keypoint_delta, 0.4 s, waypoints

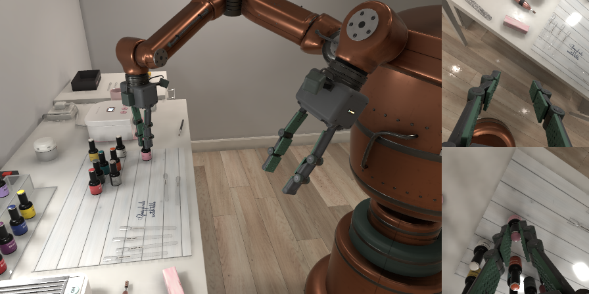R -234 462 899, 0 100 0, 79 0 -61, 16. L 110 323 502, -45 89 -8, -43 -14 89, 55. Camera 532, 0 48 88, 100 0 0

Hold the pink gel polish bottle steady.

R499494500513499489488499509
